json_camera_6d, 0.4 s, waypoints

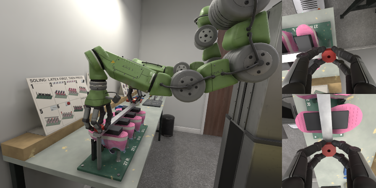R -47 51 940, -4 98 18, -95 -10 30, 13, tips 19 -14 146, 18 14 146, -18 15 145, -18 -14 146. L -162 128 497, -5 98 18, -41 15 -90, 13, tips 19 13 146, 18 -16 145, -18 -14 146, -18 15 146. Base. Camera 1219, 5 -98 -18
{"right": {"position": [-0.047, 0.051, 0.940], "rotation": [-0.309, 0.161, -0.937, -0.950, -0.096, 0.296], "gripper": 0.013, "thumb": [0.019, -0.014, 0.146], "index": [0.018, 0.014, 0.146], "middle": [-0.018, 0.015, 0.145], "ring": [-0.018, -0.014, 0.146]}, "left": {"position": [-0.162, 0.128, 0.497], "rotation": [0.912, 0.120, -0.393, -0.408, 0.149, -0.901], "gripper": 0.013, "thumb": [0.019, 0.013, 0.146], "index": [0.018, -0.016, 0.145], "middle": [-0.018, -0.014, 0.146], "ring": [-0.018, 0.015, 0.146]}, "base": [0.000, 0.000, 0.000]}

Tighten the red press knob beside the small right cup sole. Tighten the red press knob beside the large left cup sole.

{"right": {"position": [-0.047, 0.049, 0.940], "rotation": [-0.947, 0.010, -0.321, -0.317, -0.186, 0.930], "gripper": 0.001, "thumb": [0.018, 0.007, 0.136], "index": [0.018, -0.016, 0.129], "middle": [-0.018, -0.014, 0.130], "ring": [-0.018, 0.016, 0.129]}, "left": {"position": [-0.161, 0.127, 0.497], "rotation": [0.282, 0.191, -0.940, -0.958, 0.008, -0.286], "gripper": 0.001, "thumb": [0.018, -0.007, 0.136], "index": [0.018, 0.015, 0.130], "middle": [-0.018, 0.016, 0.130], "ring": [-0.018, -0.015, 0.130]}, "base": [0.000, 0.000, 0.000]}
